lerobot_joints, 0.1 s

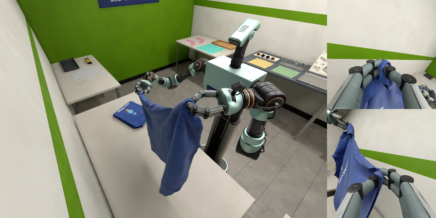R joints 20 41 114 98 -36 36, 605 -221 1393, 70 70 16, 64 -71 29, 0, tips 0 -5 146, 12 5 147, -12 4 147. L joints 67 20 105 51 -85 105, 635 202 1597, 84 -54 -8, -50 -82 27, 0, tips 0 7 146, 12 -6 148, -12 -6 147. Torso joints 849. Base. Camera 912 438 1895, -44 -61 -67, -81 59 0
{"right_j1.pos": 20.0, "right_j2.pos": 41.4, "right_j3.pos": 113.8, "right_j4.pos": 97.7, "right_j5.pos": -35.6, "right_j6.pos": 36.3, "right_grip.pos": 0, "right_thumb_x.pos": 0.0, "right_thumb_y.pos": -4.9, "right_thumb_z.pos": 145.8, "right_index_x.pos": 11.5, "right_index_y.pos": 4.7, "right_index_z.pos": 147.5, "right_middle_x.pos": -11.5, "right_middle_y.pos": 4.0, "right_middle_z.pos": 146.8, "left_j1.pos": 67.4, "left_j2.pos": 19.7, "left_j3.pos": 105.1, "left_j4.pos": 51.2, "left_j5.pos": -84.9, "left_j6.pos": 105.4, "left_grip.pos": 0, "left_thumb_x.pos": 0.0, "left_thumb_y.pos": 6.8, "left_thumb_z.pos": 146.4, "left_index_x.pos": 11.5, "left_index_y.pos": -5.6, "left_index_z.pos": 147.7, "left_middle_x.pos": -11.5, "left_middle_y.pos": -6.1, "left_middle_z.pos": 147.5, "t1.pos": 849.5, "forward.pos": 0.0, "left.pos": 0.0, "turn_left.pos": 0.0}

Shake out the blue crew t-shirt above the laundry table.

{"right_j1.pos": 25.9, "right_j2.pos": 42.1, "right_j3.pos": 111.0, "right_j4.pos": 96.7, "right_j5.pos": -41.5, "right_j6.pos": 44.9, "right_grip.pos": 0, "right_thumb_x.pos": 0.0, "right_thumb_y.pos": 25.7, "right_thumb_z.pos": 125.1, "right_index_x.pos": 11.5, "right_index_y.pos": -21.2, "right_index_z.pos": 132.3, "right_middle_x.pos": -11.5, "right_middle_y.pos": -20.3, "right_middle_z.pos": 133.0, "left_j1.pos": 64.4, "left_j2.pos": 23.0, "left_j3.pos": 106.1, "left_j4.pos": 55.4, "left_j5.pos": -80.6, "left_j6.pos": 100.7, "left_grip.pos": 0, "left_thumb_x.pos": 0.0, "left_thumb_y.pos": -25.9, "left_thumb_z.pos": 125.2, "left_index_x.pos": 11.5, "left_index_y.pos": 19.8, "left_index_z.pos": 133.2, "left_middle_x.pos": -11.5, "left_middle_y.pos": 19.5, "left_middle_z.pos": 132.9, "t1.pos": 849.5, "forward.pos": 0.0, "left.pos": 0.0, "turn_left.pos": 0.0}
